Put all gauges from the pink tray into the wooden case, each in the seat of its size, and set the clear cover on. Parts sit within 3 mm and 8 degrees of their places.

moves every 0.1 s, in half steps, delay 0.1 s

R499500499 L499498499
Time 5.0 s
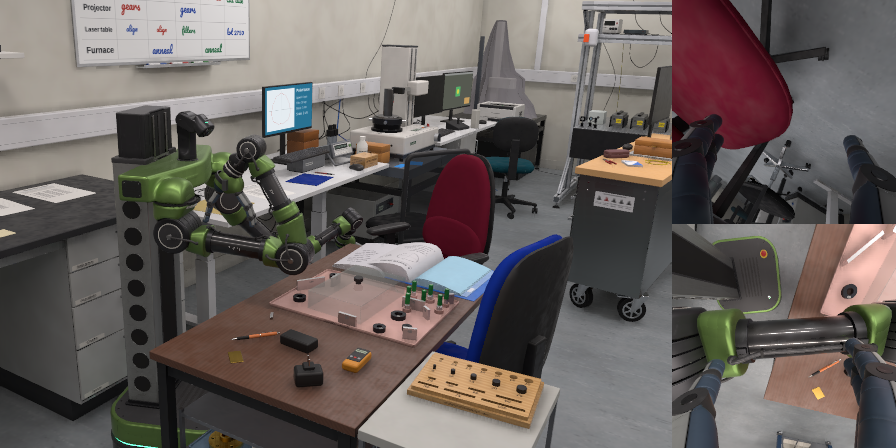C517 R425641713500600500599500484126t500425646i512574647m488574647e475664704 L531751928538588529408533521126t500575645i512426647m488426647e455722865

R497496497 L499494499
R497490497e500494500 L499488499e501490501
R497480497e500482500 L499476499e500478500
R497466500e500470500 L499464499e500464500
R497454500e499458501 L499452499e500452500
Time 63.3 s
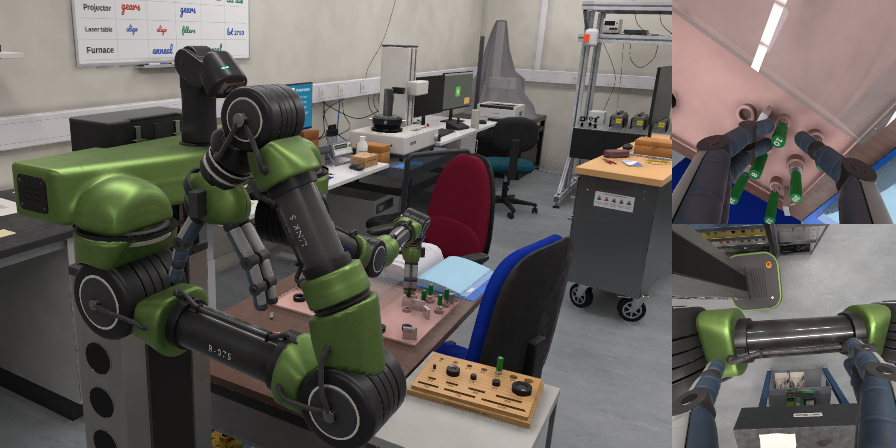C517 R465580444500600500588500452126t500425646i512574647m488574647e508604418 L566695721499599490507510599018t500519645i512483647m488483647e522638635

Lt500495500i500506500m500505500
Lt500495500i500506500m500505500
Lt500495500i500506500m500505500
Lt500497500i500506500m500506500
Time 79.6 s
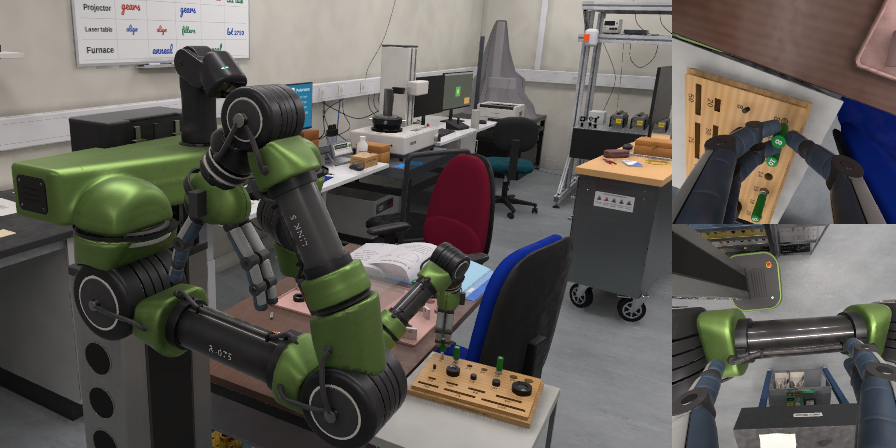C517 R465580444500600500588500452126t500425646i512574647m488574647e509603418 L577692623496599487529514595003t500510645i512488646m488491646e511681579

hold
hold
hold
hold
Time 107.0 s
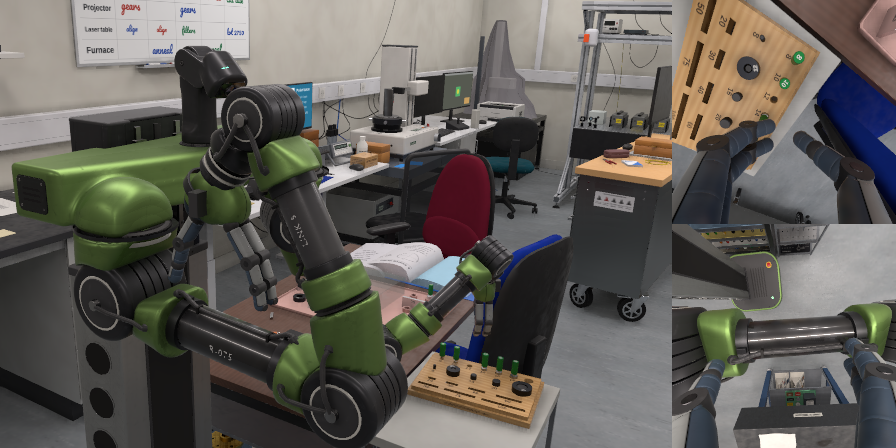C517 R465580444500600500588500452126t500425646i512574647m488574647e509603418 L595673623503600504506496600022t500520645i512481646m488481647e529672580

L450428618503508500500t500503500
L448440624503508500500
L450450631503508500500
L451460635503510500500
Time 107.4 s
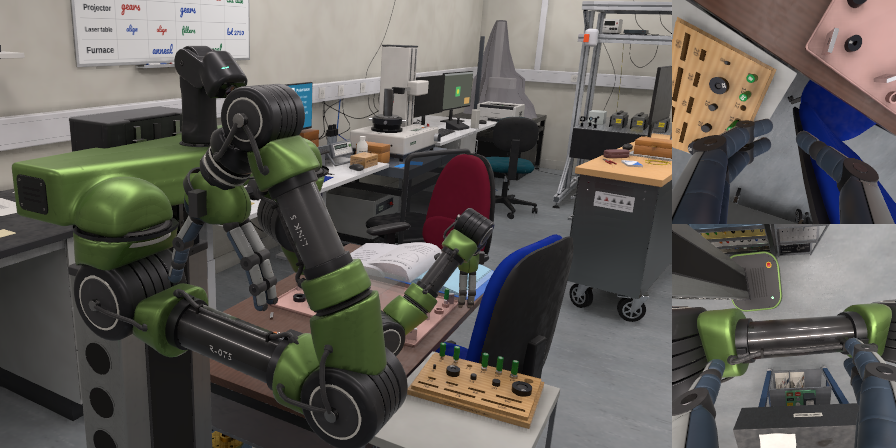C517 R465580444500600500588500452126t500425646i512574647m488574647e509603418 L589665640503600505510495599026t500522646i512479646m488479647e530669590

L454470638504510501500
L458478639504512501500
L463486640504512501500
L468490643503512500500
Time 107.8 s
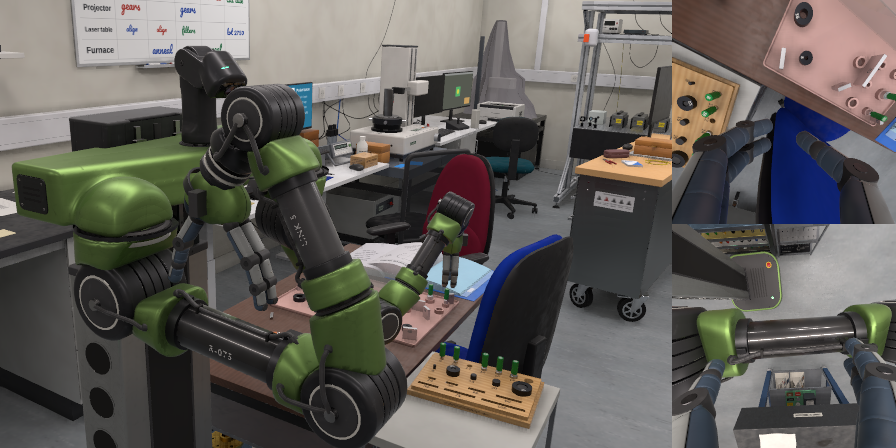C517 R465580444500600500588500452126t500425646i512574647m488574647e509603418 L582661662502600506516494599026t500522646i512479646m488479647e529664602

L474496645504510498500
L480498645504510498500
L487504646504510498500
L494510645504512498500
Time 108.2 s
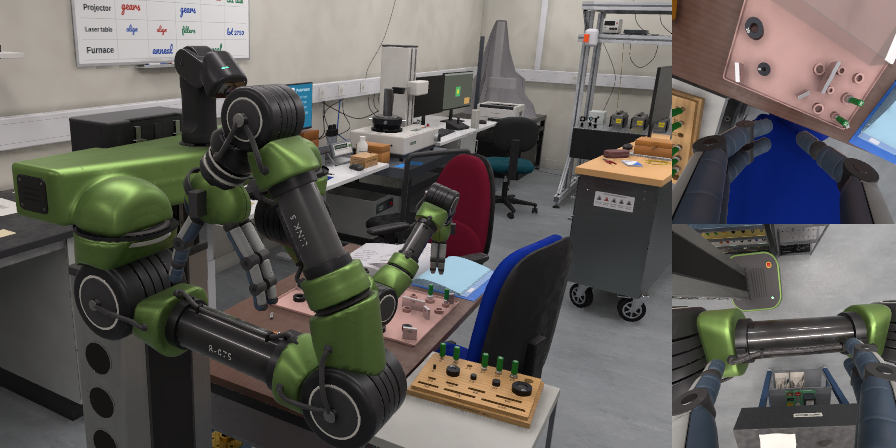C517 R465580444500600500588500452126t500425646i512574647m488574647e509604418 L579661688502600507522493597026t500522646i512479646m488479647e527658613

L501522643506512500500
L509532640506512500500
L515548634504510498500
L520564625504510498500
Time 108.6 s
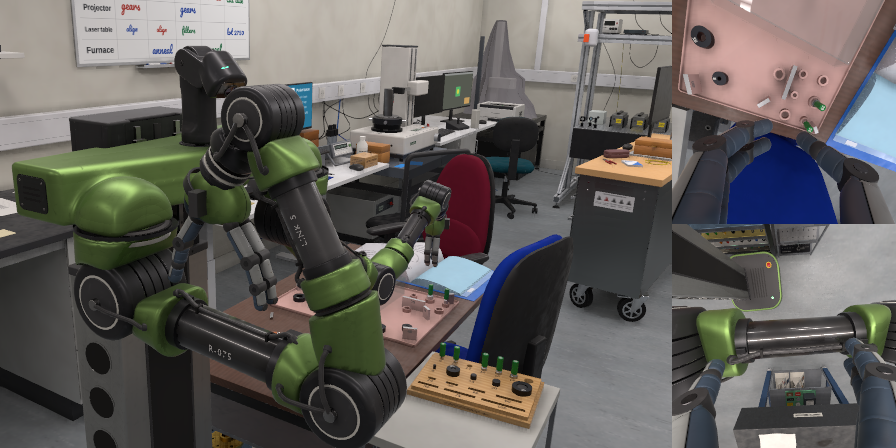C517 R465580444500600500588500452126t500425646i512574647m488574647e509604418 L581667711502600508529492595026t500522646i512479646m488479647e527648624

L522578608504508498500
L520590590506508497500
L516592562
L510584536
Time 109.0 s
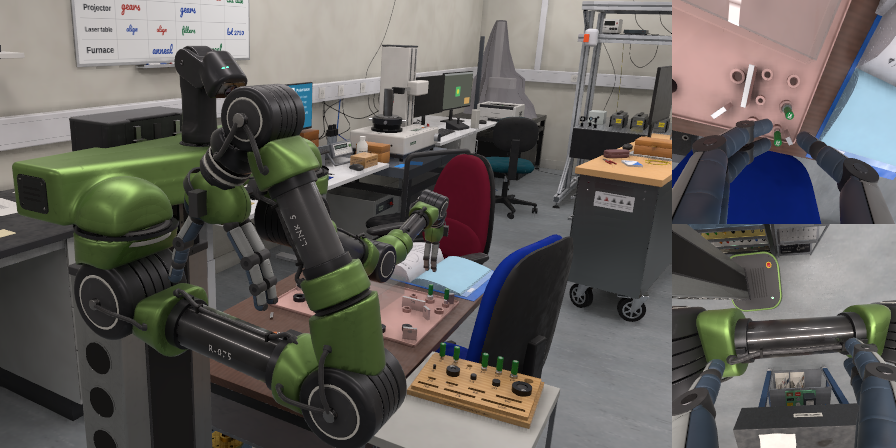C517 R465580444500600500588500452126t500425646i512574647m488574647e508604418 L583679724503600509532491594026t500522646i512479646m488479647e528637632

L506564517
hold
hold
L499504499
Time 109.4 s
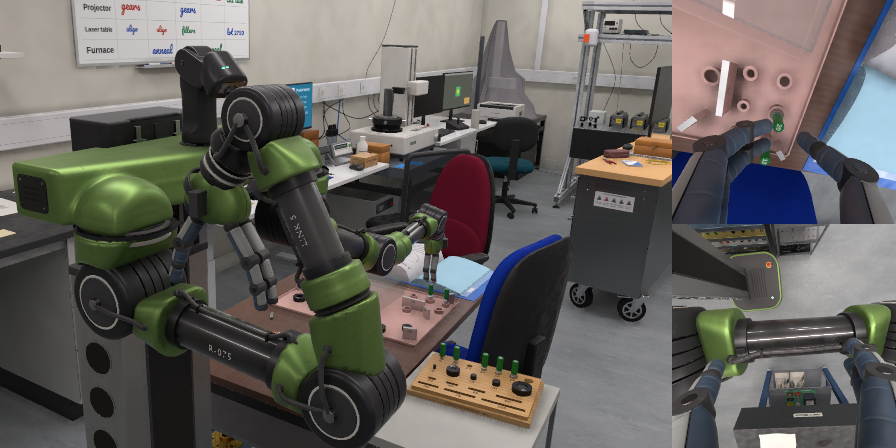C517 R465580444500600500588500452126t500425646i512574647m488574647e508604418 L584687726504599510532489594026t500522646i512479646m488479647e528636632

hold
hold
hold
L499518499
L499536499
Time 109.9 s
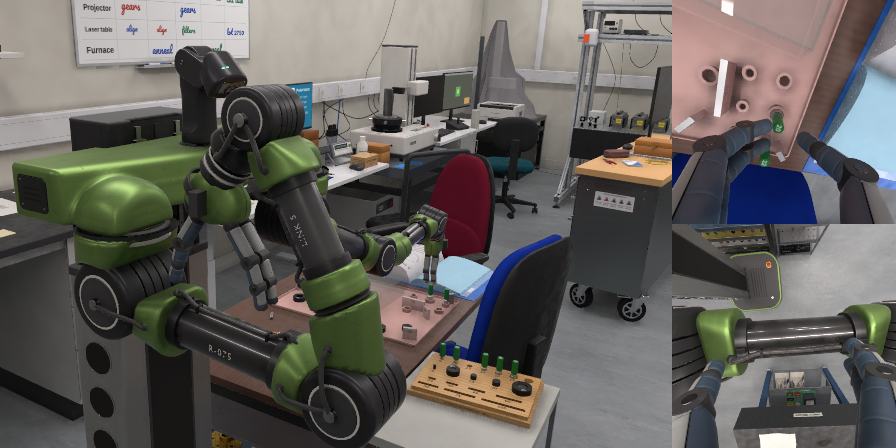C517 R465580444500600500588500452126t500425646i512574647m488574647e508604418 L584687726504599510532489594026t500522646i512479646m488479647e528636632

L497546497
L497540500
L496526499
hold
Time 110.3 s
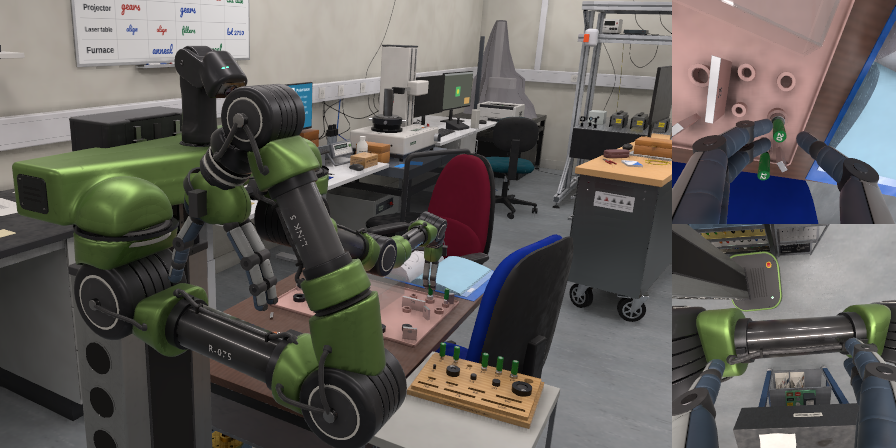C517 R465580444500600500588500452126t500425646i512574647m488574647e508604418 L585694726504599510532489594026t500522646i512479646m488479647e528636632

hold
Lt500496500i500504500m500505500
L499498499t500495500
Lt500495500i500504500m500506500
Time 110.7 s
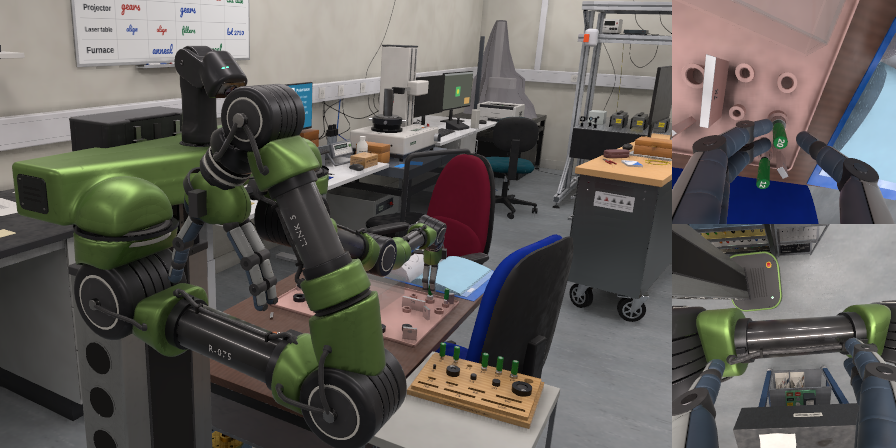C517 R465580444500600500588500452126t500425646i512574647m488574647e508604418 L584695726504599510532489594022t500520646i512481646m488481647e528636632

Lt500495500i500504500m500506500
Lt500495500i500504500m500506500
Lt500495500i500504500m500506500
Lt500495500i500505500m500506500
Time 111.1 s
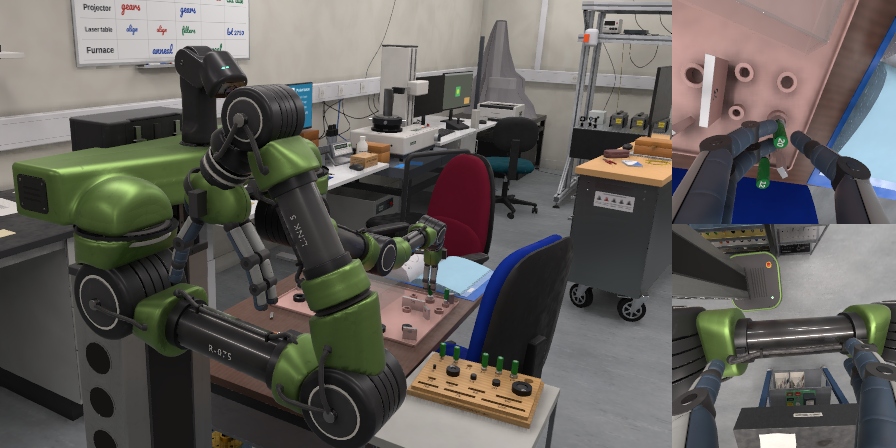C517 R465580444500600500588500452126t500425646i512574647m488574647e508604418 L585695726504599510532489594009t500513646i512486646m488488647e528636632

Lt500495500i500505500m500506500
Lt500498499i500501500m500502499
L497496500t500494497i500504498m500505497
L497492500t500490495i500507497m500507496
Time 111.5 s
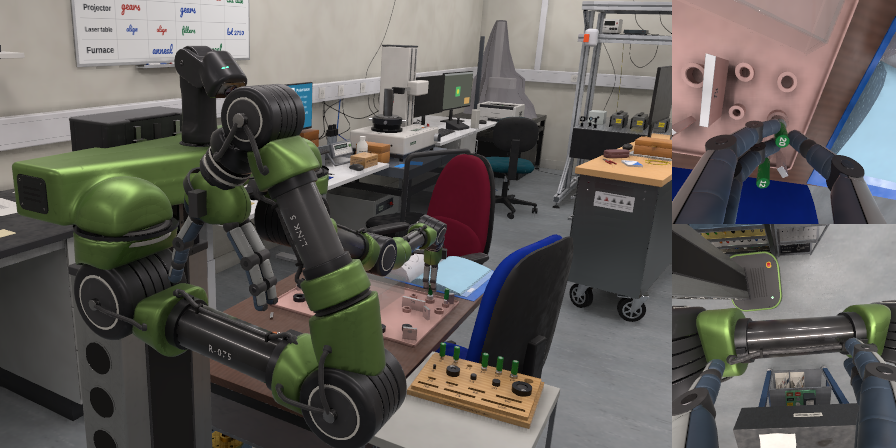C517 R465580444500600500588500452126t500425646i512574647m488574647e508604418 L584695726504599510532489594006t500512646i512487647m488490647e528636632

L497484500t500490495i500508496m500508496
L499476499t500492497i500508497m500506498
L497470497t500494498i500507498m500504499
L497468497
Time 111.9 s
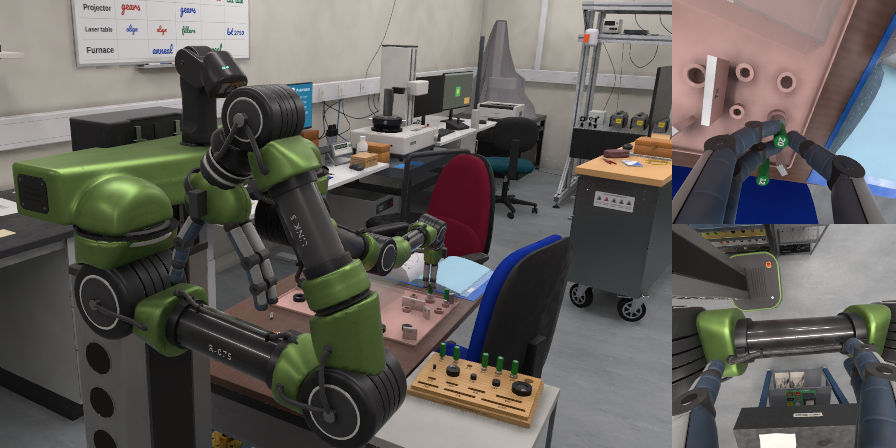C517 R465580444500600500588500452126t500425646i512574647m488574647e508604418 L585693726504599510532489594003t500510645i512488646m488492646e528636632

L496476499t500493497i500507497
Lt500492497i500508497m500505498
Lt500491496i500509496m500506497
Lm500507497
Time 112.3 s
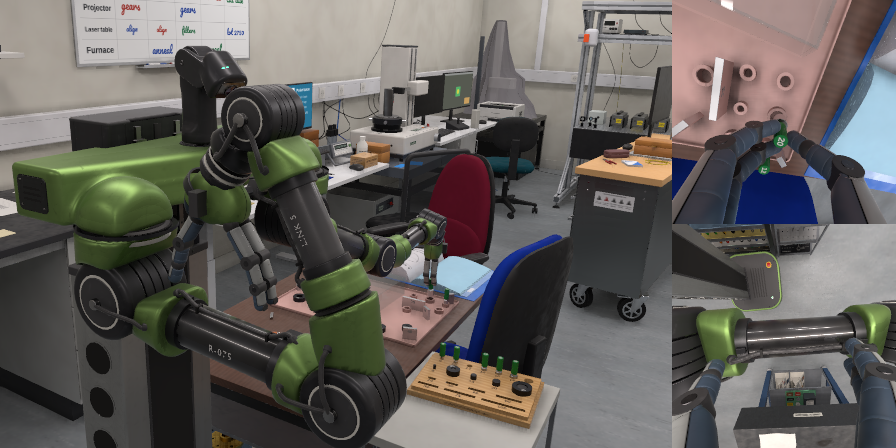C517 R465580444500600500588500452126t500425646i512574647m488574647e508604418 L584690726504599510532489594003t500510645i512488647m488492646e528636632

L499496499
Lm500506498
L499492499
L497472497
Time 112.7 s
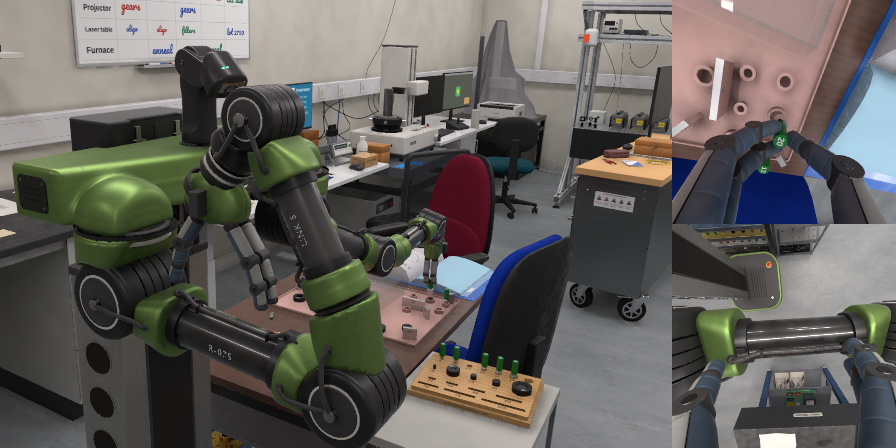C517 R465580444500600500588500452126t500425646i512574647m488574647e508604418 L584690726504599510532489594003t500510645i512488647m488492646e528636632

L497446492
L494416478
L493396461499498501500
L491386437499496501500
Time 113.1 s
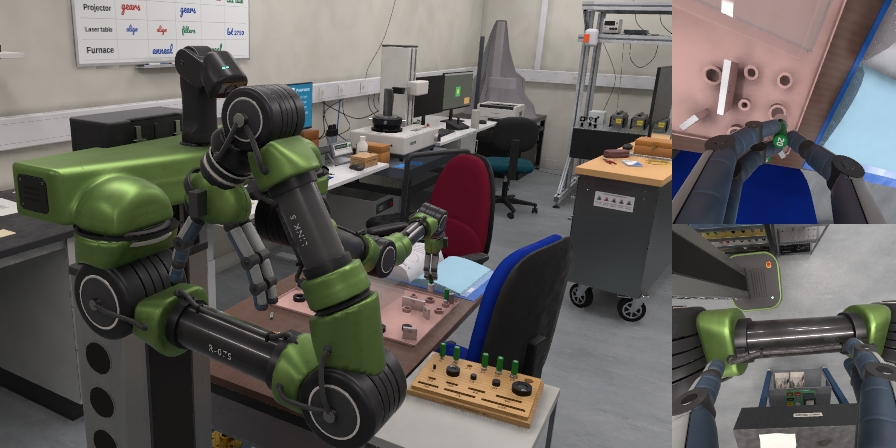C517 R465580444500600500588500452126t500425646i512574647m488574647e508604418 L584682725504599511532489594003t500510645i512488647m488493646e528639631

L490386417499494501500
L489394397496494502500
L493404384496492502500
L495416373496492502500i500510496
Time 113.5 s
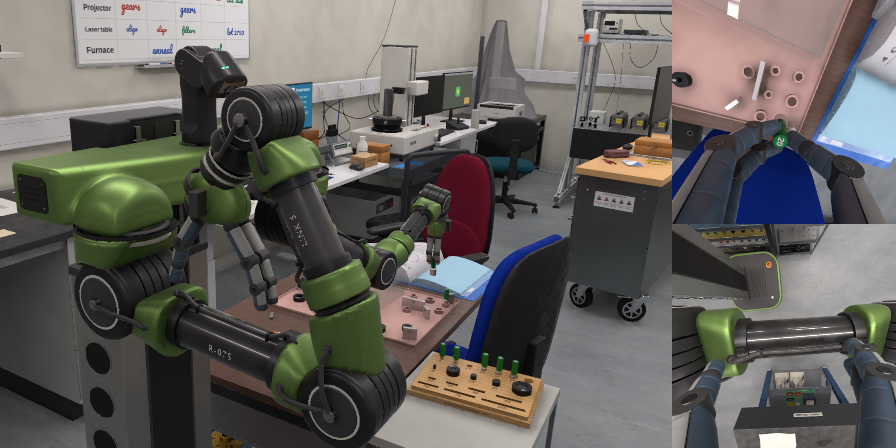C517 R465580444500600500588500452126t500425646i512574647m488574647e509604418 L583665712503599510530489595003t500510645i512488646m488493646e528645625

L501428364496490502500
L506440361496490502500
L513450357496490502500
L519462354496490502500
